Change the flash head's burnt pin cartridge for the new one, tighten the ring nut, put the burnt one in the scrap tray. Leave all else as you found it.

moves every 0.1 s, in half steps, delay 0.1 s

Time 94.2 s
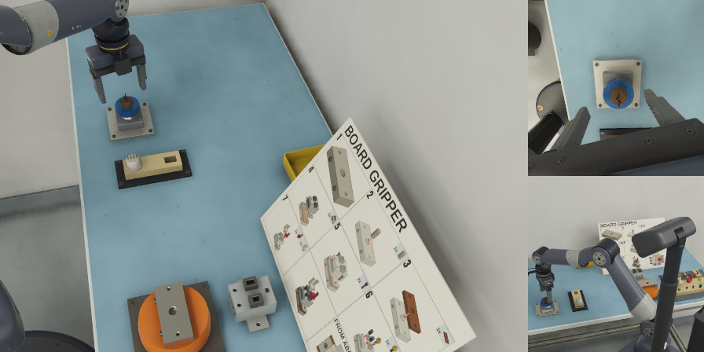C550 R439707475500600500585500553075e403618406

R503538498
R500526497
R500512497
hold
hold
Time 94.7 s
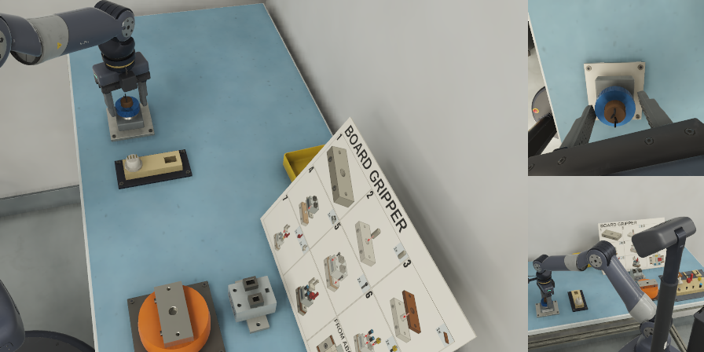C550 R440715475500600500585500553066e404620407

hold
R499498498501500502460
R499498498501500502460
R500498497500500500460
R500498497500500497460
R500498497502500499490
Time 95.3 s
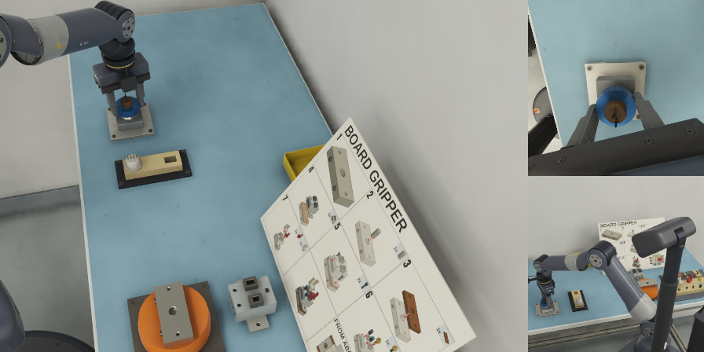C550 R439715475500600500585500553053e404620407

R500498497500500500490
R500498497500474500490
R499496498502430499500
R499496498502400499500
R499496498502390499500
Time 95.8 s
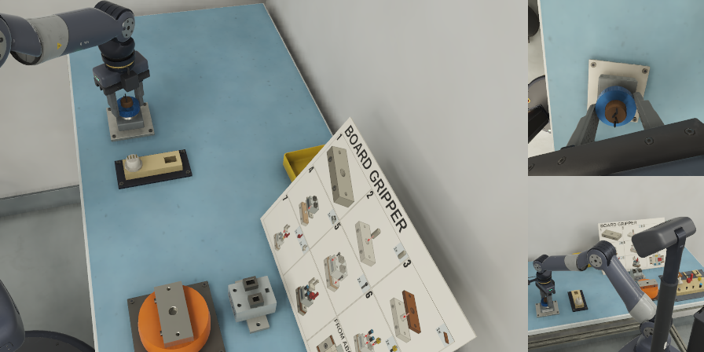C550 R439715475500600500563500578053e404620407

R499496498502390499500
R499496498502390499500
R499496498502390499500
R499496498502390499500
R500496497500390500500
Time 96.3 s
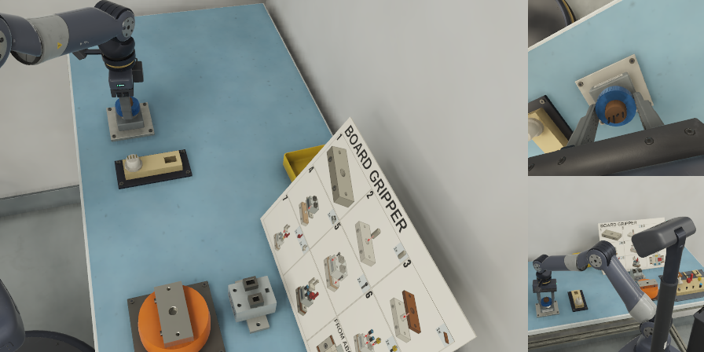C550 R439715475500600500465500594053e404620407

R500496497500388500500
R499496496500390500500
R499496496500390500500
R499496496500390500500
R500496497500390500500
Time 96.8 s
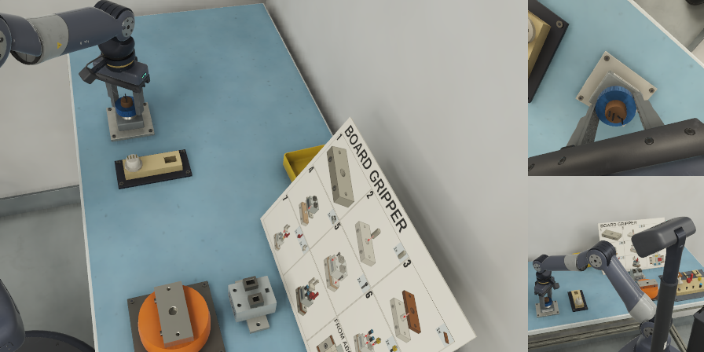C550 R439715475500600500401500517053e404620407

R500496497502392499500
R500496497502392499500
R500496497500392497500
R500496497500392497500
R500496497500388497500
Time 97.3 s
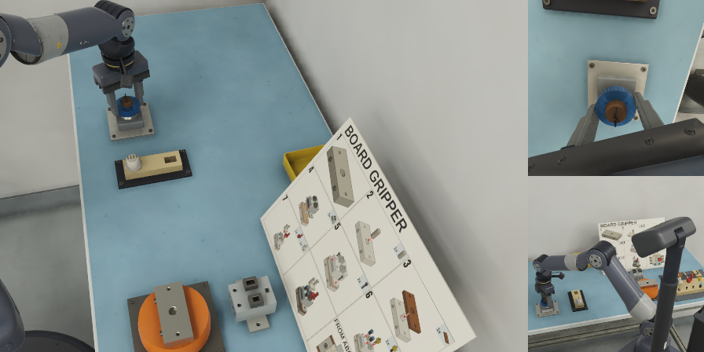C550 R439715475500600499434499425053e404620407

R500496497502388499500
R500496497502392499500
R500496497502390499500
R502496499502390499500
R502496499502390499500
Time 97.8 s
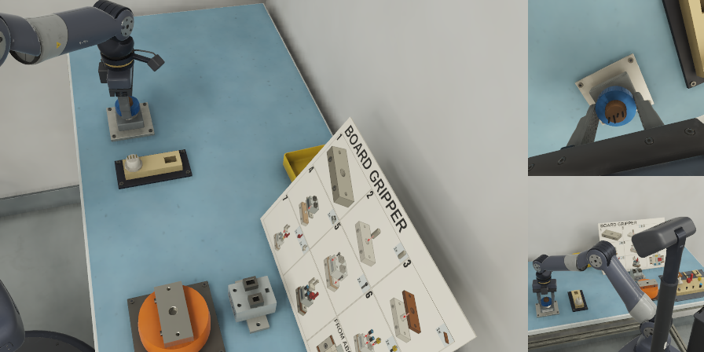C550 R439715475500600499533499406053e404620407

R502496499502416499500
R502496499502460499500
hold
hold
R502498499500500500510
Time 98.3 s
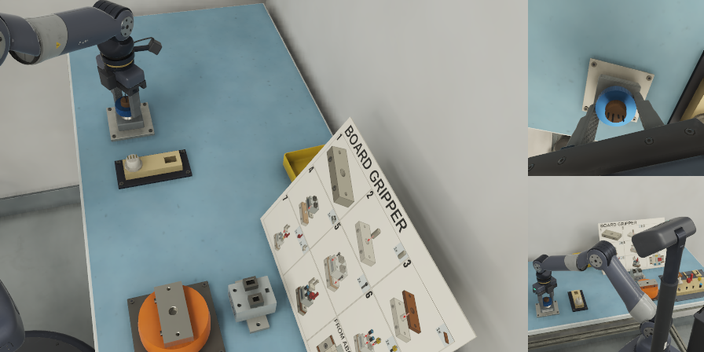C550 R439715475500600500573500432053e404620407

R502498499500500500507
hold
hold
R498498497502508499500
R498498497503544500500
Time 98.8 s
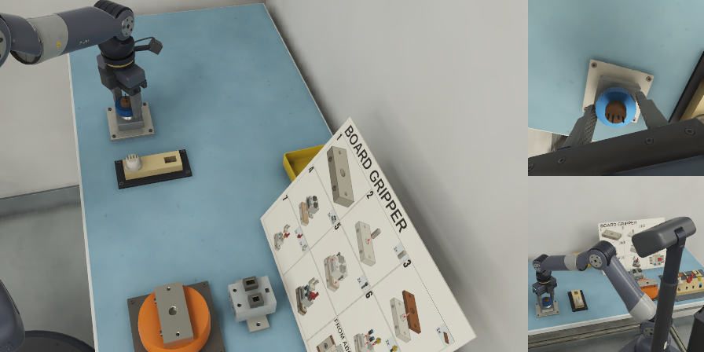C550 R439715475500600500573499432060e404620407

R500498497501584502500
R502498499500602500500
R500498497500604500500
R499498498500606500500
R500498497501606502500
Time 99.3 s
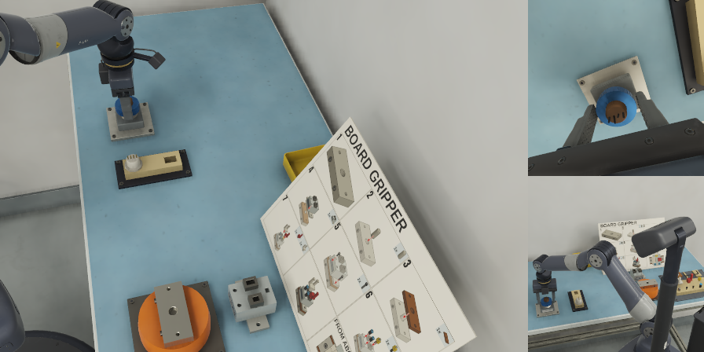C550 R439715475501600500500500400060e404620407

R500498497501604502500
R500498497500608500500
R499498498500608500500
R498498497501604502500
R500498497501606502500
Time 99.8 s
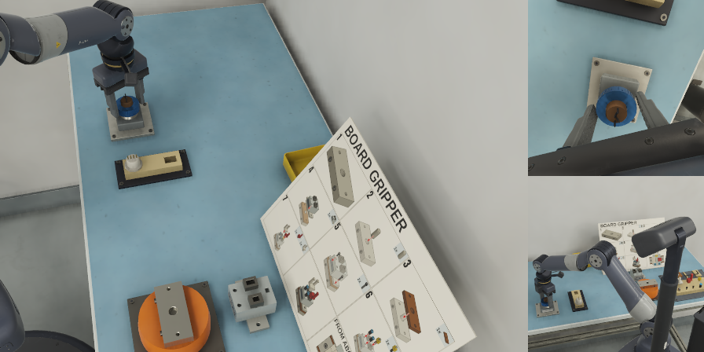C550 R439715475501600500416500446060e404620407

R500498497500606500500
R500498497498604501500
R499498498501604502500
R500498497501606502500
R499498496500604500500
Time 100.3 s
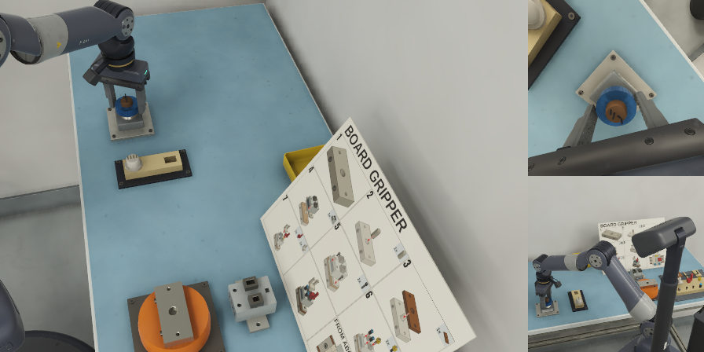C550 R439715475500600500409500541060e404620407

R500498497500604500500
R499498498501604502500
R499498498501604502500
R500498497500606500500
R500498497500606500500
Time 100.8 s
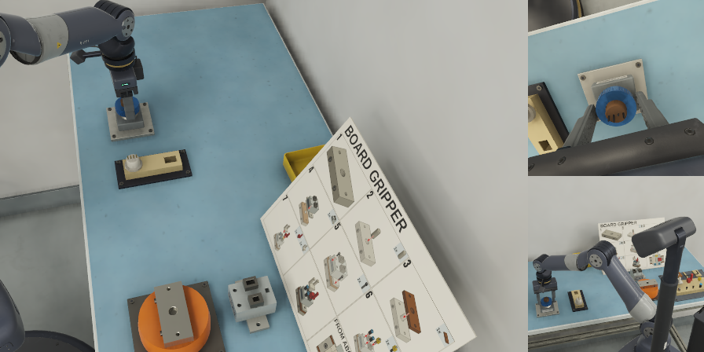C550 R439715475500600500485500599060e404620407

R499498498500604500500
R499498498501604502500
R499498498501598502500
R500498497500562500500
hold
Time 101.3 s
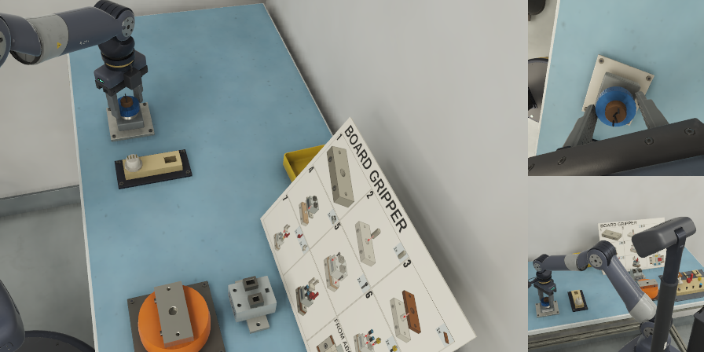C550 R439715475499600500571500570060e404620407

hold
hold
R500498497500500500460
R500498497500500500460
R500498497500500500460
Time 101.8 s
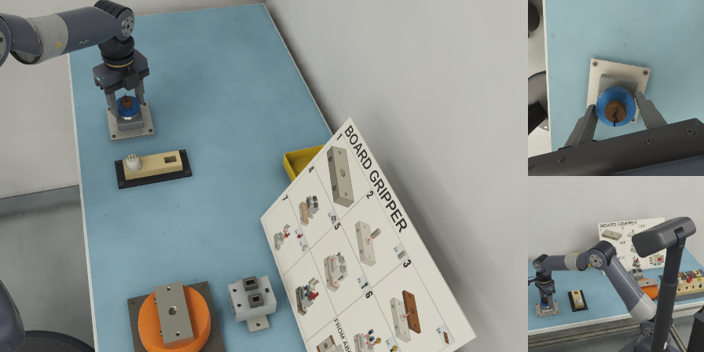C550 R439715475500600500573501568053e404620407

R500498497502500499490
R500498497502476499490
R500498497502434499490
R500498497502404499500
R500498497502394499500
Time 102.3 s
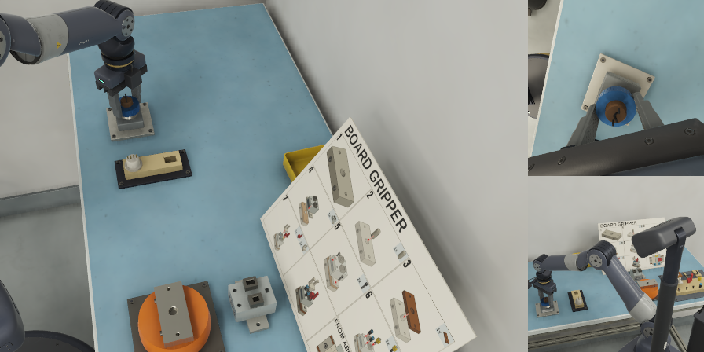C550 R439715475500600500538501592052e404620407

R500498497502396499500
R500498497502394499500
R500498497502394499500
R500498497502396499500
R500498497502394499500
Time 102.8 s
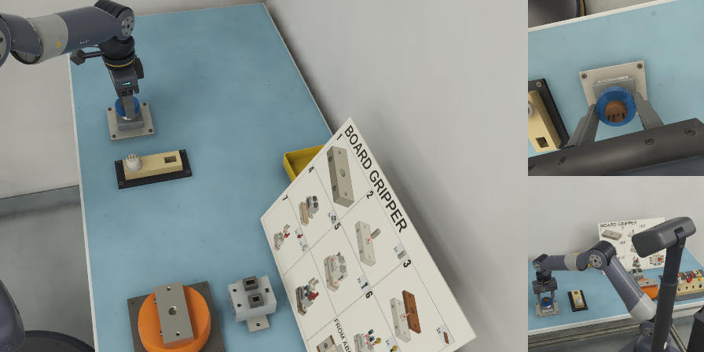C550 R439715475500600499444500583052e404620407

R500498497502394499500
R500498497502394499500
R500498497500394500500
R500498497500394500500
R500498497500394500500
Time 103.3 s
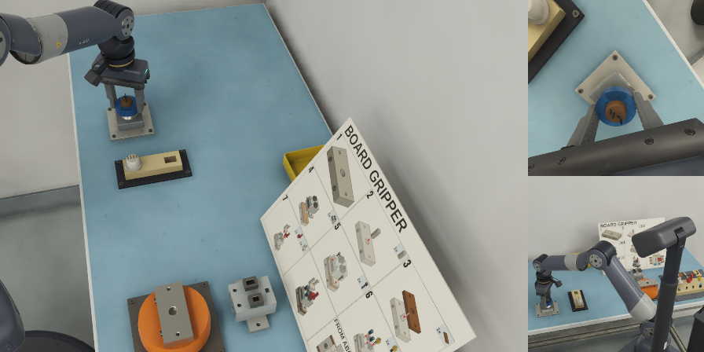C550 R439715475500600499400500498052e404620407

R500498497500392500500
R500498497500396500500
R500498497502394499500
R500498497502394499500
R500498497502394499500
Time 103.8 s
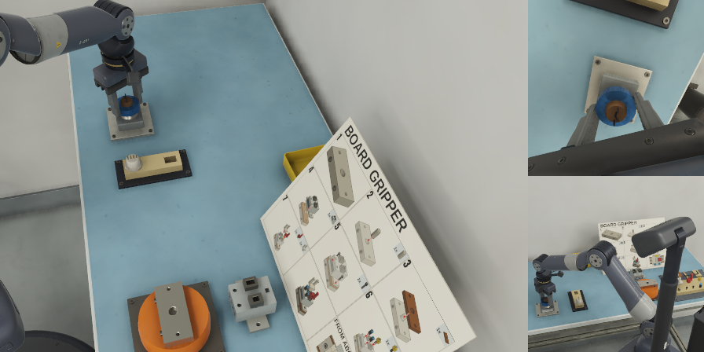C550 R439715475500600499448499414052e404620407

R500498497502394499500
R500498497502394499500
R500498497502394499500
R500498497502396499500
R500498497502394499500
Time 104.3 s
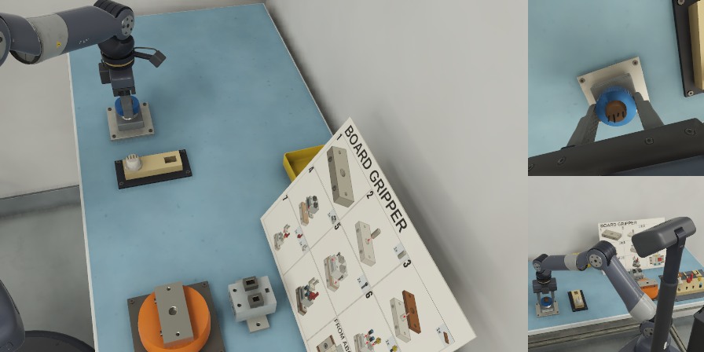C550 R439714475500600499544499410052e404620407

R500498497502418499500
R500498497502462499500
hold
hold
R500498497500500500510
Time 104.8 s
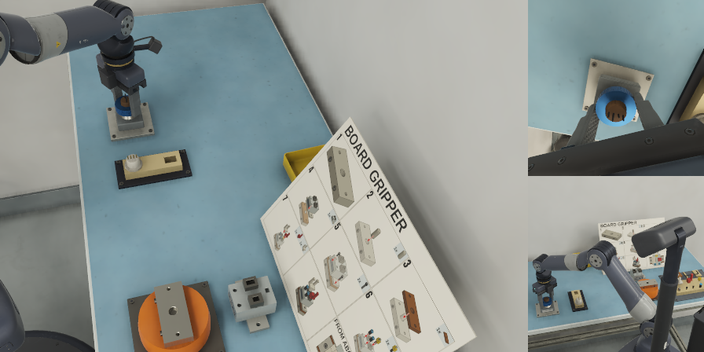C550 R439714475500600499574499432052e404620407

R500498497500500500507
hold
hold
R499498498502508499500
R499498498502544499500
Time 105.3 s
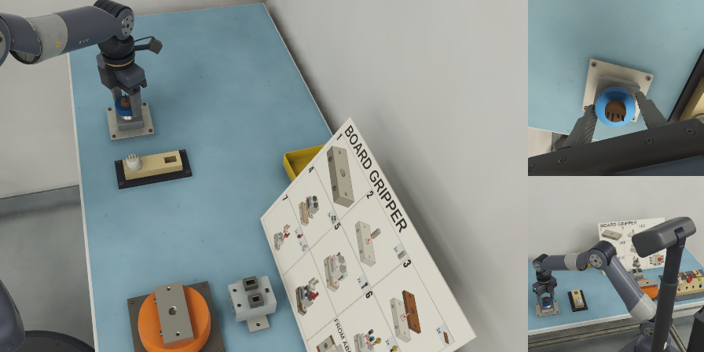C550 R439714475500600500572499431059e404620407

R500498497501584502500
R500498497501602502500
R500498497500606500500
R499498498500606500500
R499498498500604500500
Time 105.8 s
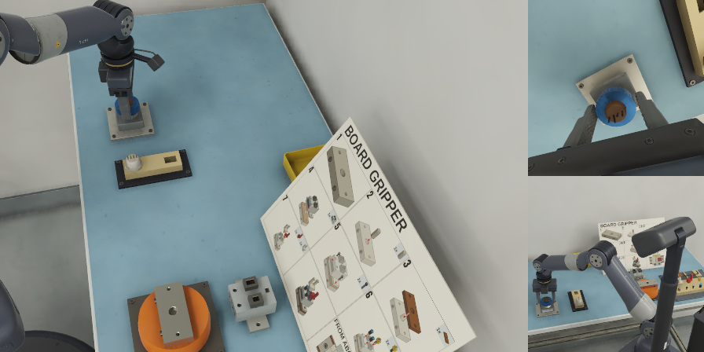C550 R439714475500600500490500401059e404620407

R500498497501604502500
R500498497501606502500
R500498497500606500500
R499500498498606501500
R499500498501604502500
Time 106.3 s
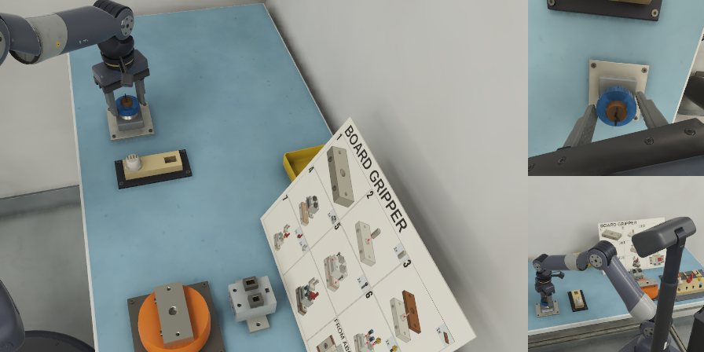C550 R439715475500600499411500454059e404620407

R500498497500606500500
R500496497500606500500
R500498497501604502500
R500498497501606502500
R500498497500606500500
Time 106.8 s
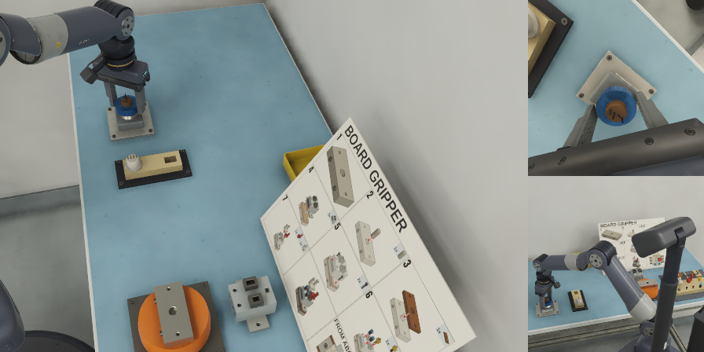C550 R439714475500600500413500550059e404620407

R499498498500606500500
R499498498501604502500
R499498498501606502500
R500498497500606500500
R500498497500606500500
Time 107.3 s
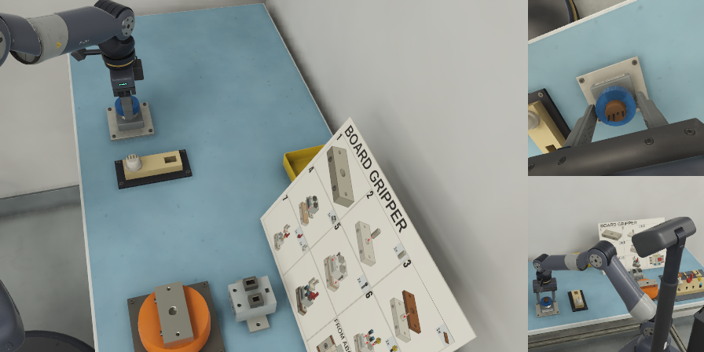C550 R439714475500600500495500600059e404620407

R500498497500606500500
R500498497501606502500
R499498498501598502500
R498498497500562500500
hold
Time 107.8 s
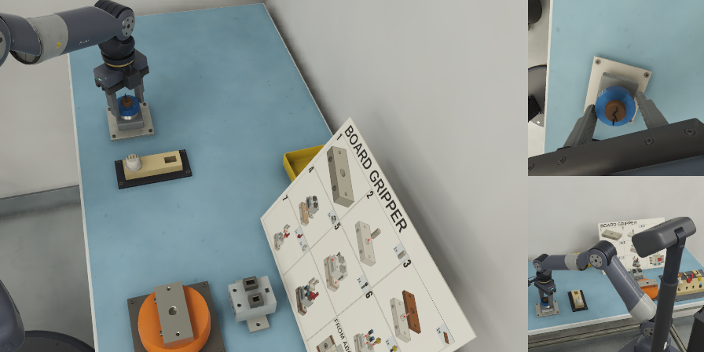C550 R439714475500600500573500569059e404620407

R500498497
hold
R500498497500500500460
R500498497500500500460
R499498498500500500460
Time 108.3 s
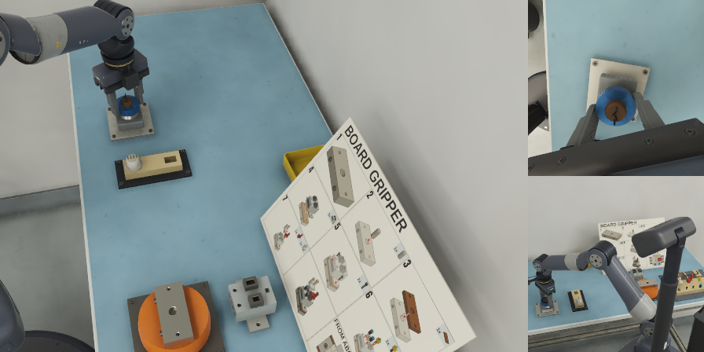C550 R439714475500600500573500568053e404620407

R499498498500500500490
R499498498500492500490
R500498497500456500490
R502498499500416500500
R502498499500398500500
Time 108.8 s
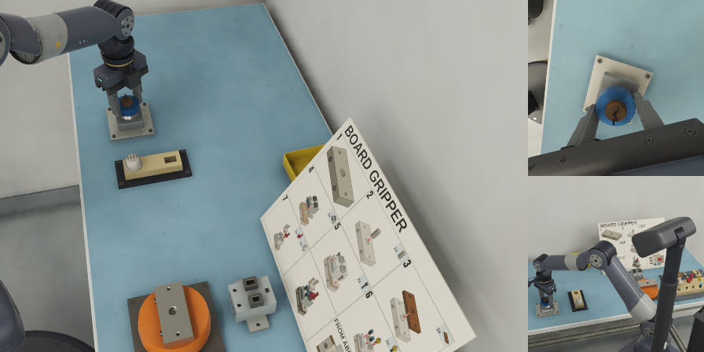C550 R439714475500600500547500588053e404620407

R500498497500396500500
R500498497500392500500
R500498497500394500500
R500498497502394499500
R500498497502394499500
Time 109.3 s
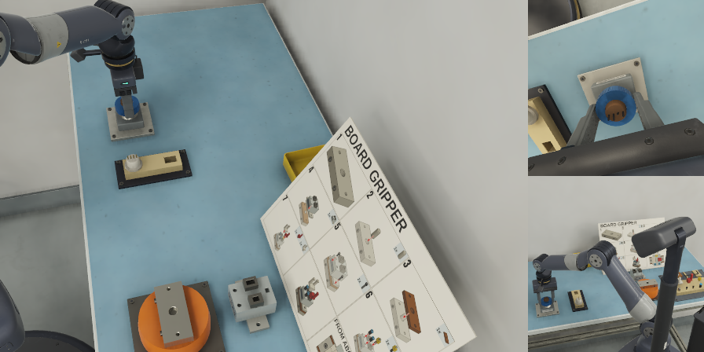C550 R439714475500600500452500588053e404620407

R500498497500396500500
R500498497500396500500
R500498497500394500500
R500498497500396500500
R500498497500396500500
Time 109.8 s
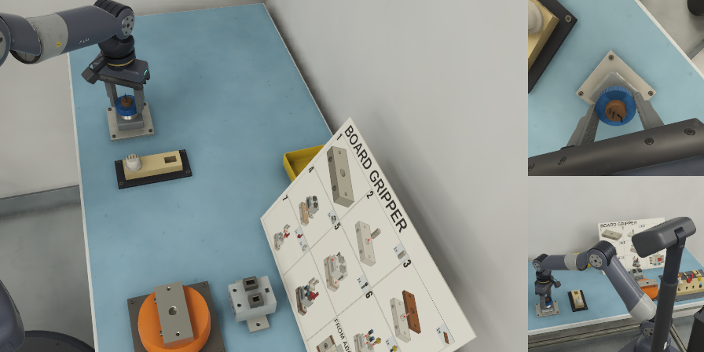C550 R439714475500600499400500507053e404620407

R502498496502396499500
R502498496502394499500
R502498496499394498500
R502498496499392498500
R502498496502394499500
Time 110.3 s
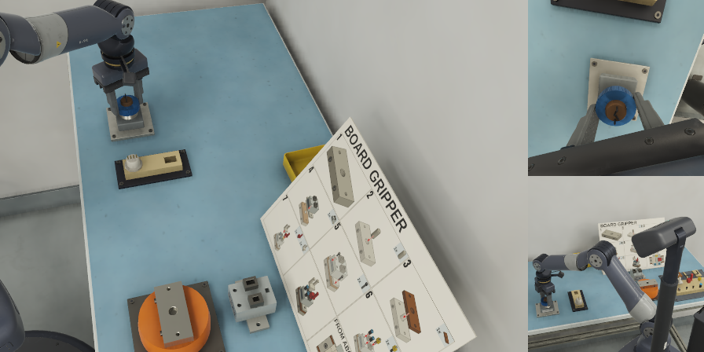C550 R439714475500600499440499420053e404620407

R503498498502394499500
R503498498502394499500
R503498498500396497500
R503498498500394497500
R503498498502392499500
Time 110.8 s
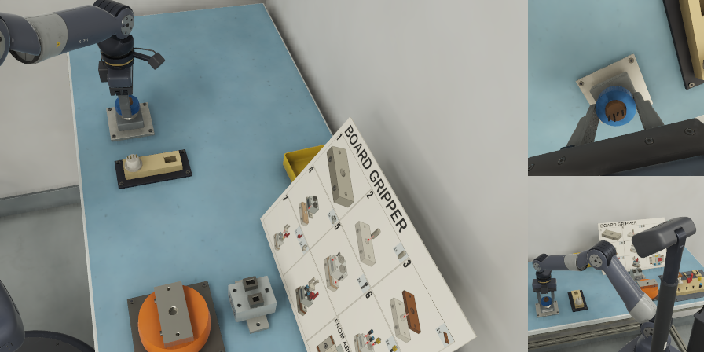C550 R439714475500600499534499406053e404620407

R503498498502400499500
R503498498502440499500
R502500499502480499500
hold
hold
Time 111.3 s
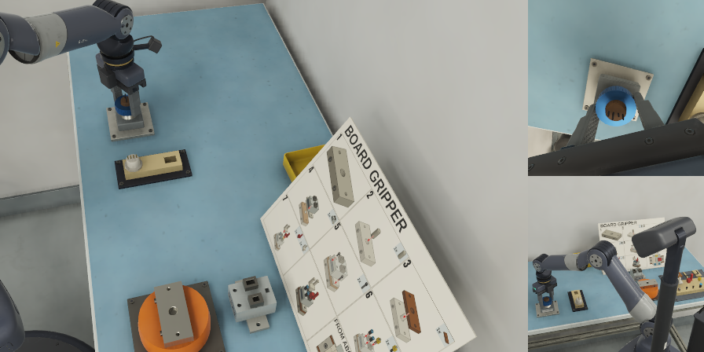C550 R439714475500600500574499433053e404620407

R500498497500500500500
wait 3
R500498497500502500510
R500498497500502500507
R500498497500500500500
hold
R499498498500516500500
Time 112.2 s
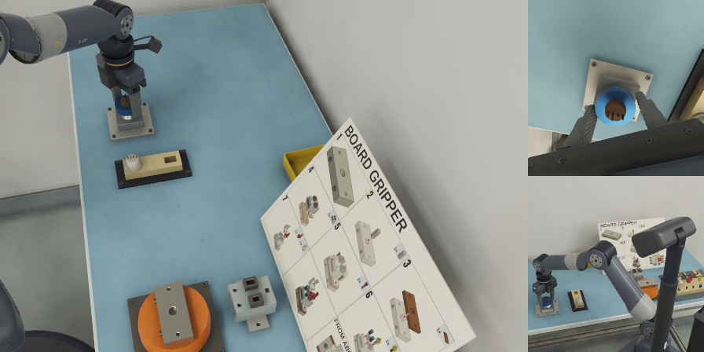C550 R439714475500600499574499432060e404620407

R502500499501558502500
R502500499501592502500
R500498497500602500500
R499498498500604500500
R499498498500604500500
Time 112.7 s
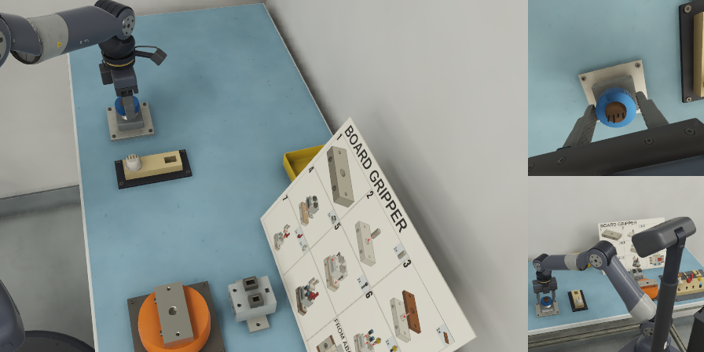C550 R439714475500600499514499401060e404620407

R500498497500604500500
R500498497500606500500
R500498497500608500500
R500498497500606500500
R499498498500606500500
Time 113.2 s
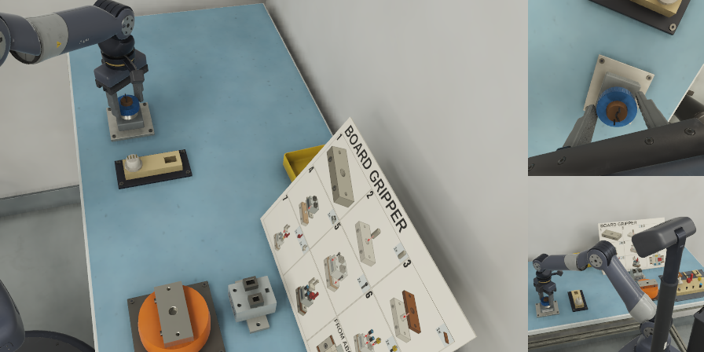C550 R440714475500600499425500434060e404620407

R499498498501606502500
R500498497501606502500
R500498497500606500500
R499498498500604500500
R499498498500604500500
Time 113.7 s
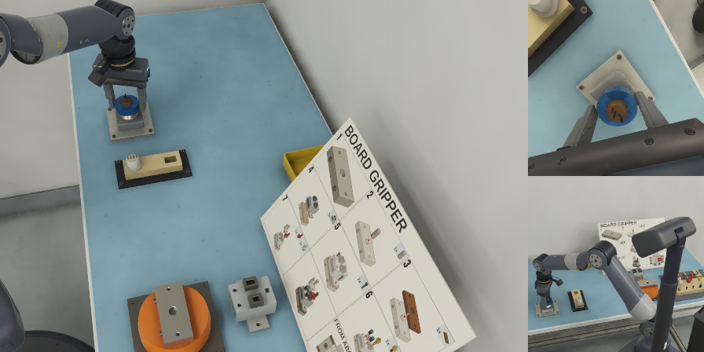C550 R439714475500600499404500529060e404620407

R500498497501604502500
R500498497501606502500
R499498496500606500500
R498498497500606500500
R499498498500604500500
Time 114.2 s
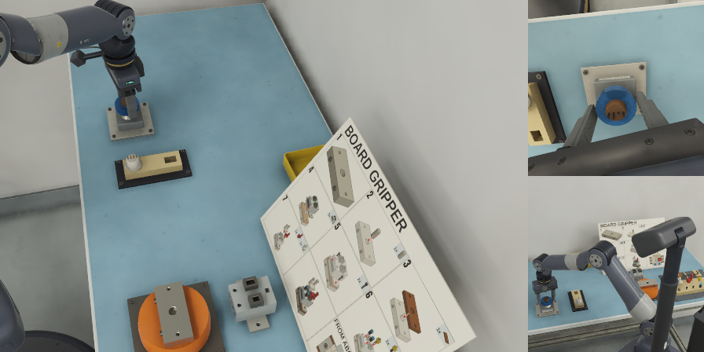C550 R439714475500600500472500596060e404620407

R500498497501606502500
R500498497501606502500
R500498497500606500500
R500498497500588500500
R499498498500548500500
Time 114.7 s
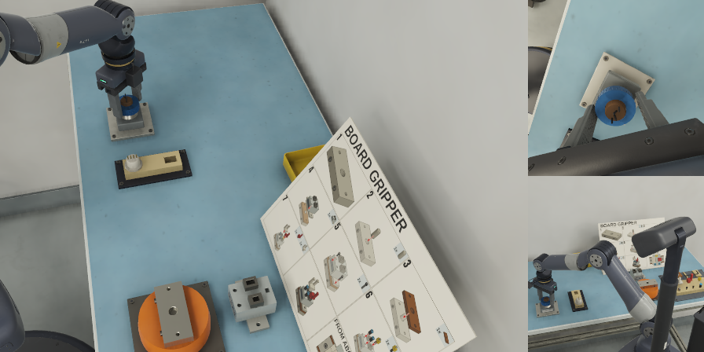C550 R439714475500600500564500577060e404620407

hold
hold
R500498497
R500498497500500500460
R500498497500500500460
R500498497500500500460
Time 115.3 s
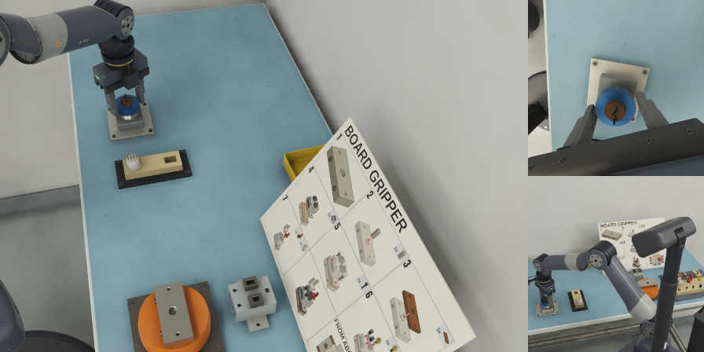C550 R439714475500600500573500568055e404620407

R502498499502500499490
R502498499502482499490
R500498497502442499490
R500498497502408499500
R500498497502398499500
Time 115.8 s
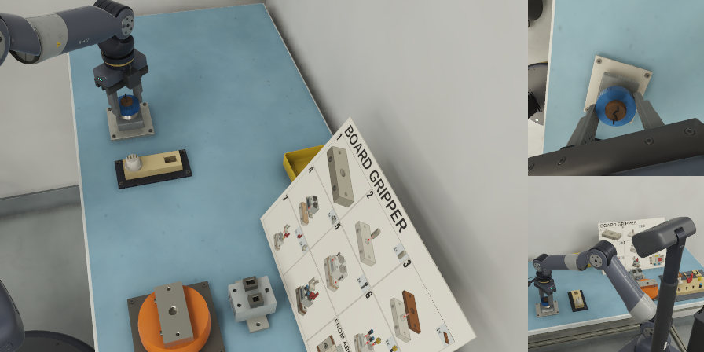C550 R439714475500600500551500586053e404620407

R500498497502396499500
R500498497502394499500
R500498497502394499500
R500498497500394500500
R500498497500394500500
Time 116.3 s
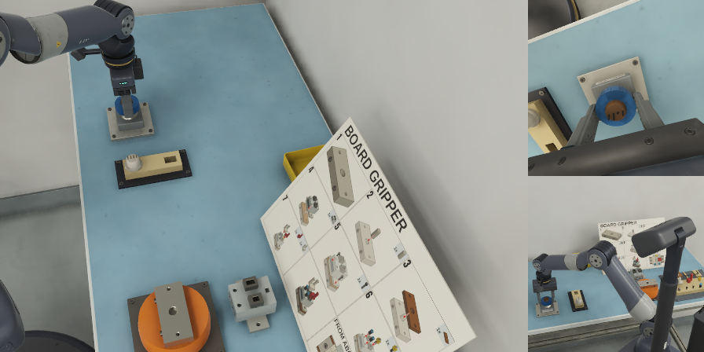C550 R439714475500600499456500590053e404620407

R500498497500394500500
R500498497500394500500
R500498497502394499500
R502496496502396499500
R502496496500394500500
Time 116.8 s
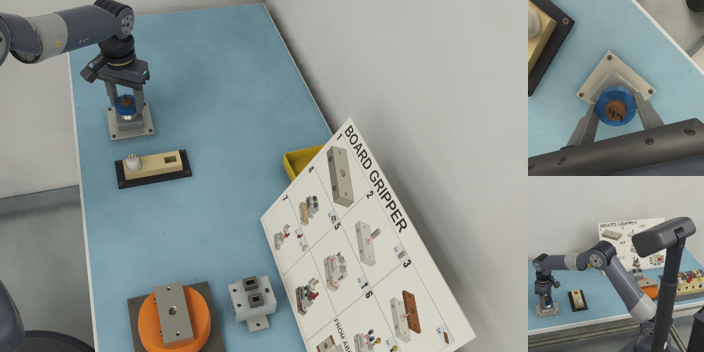C550 R439714475500600500401500511053e404620407

R502494496500394500500
R502494496500396500500
R502492496499396498500
R502492496500396497500
R502492496502394499500
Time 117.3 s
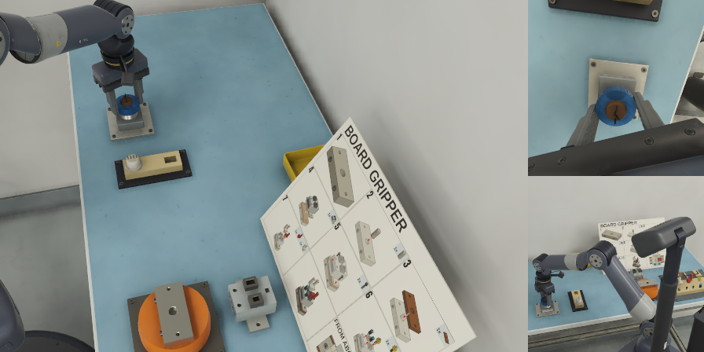C550 R439714475500600499436499423053e404620407

R502492496502394499500
R502492496502394499500
R503492498502396499500
R503492498502394499500
R503492498502394499500
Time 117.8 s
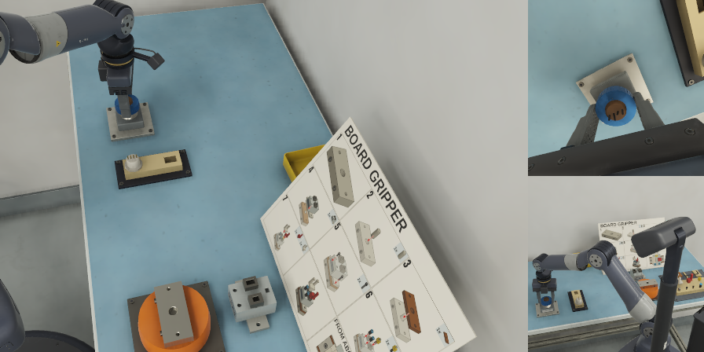C550 R439714475500600499530499405053e404620407

R503492498502410499500
R502494499502452499500
hold
R500498497500498500500
hold
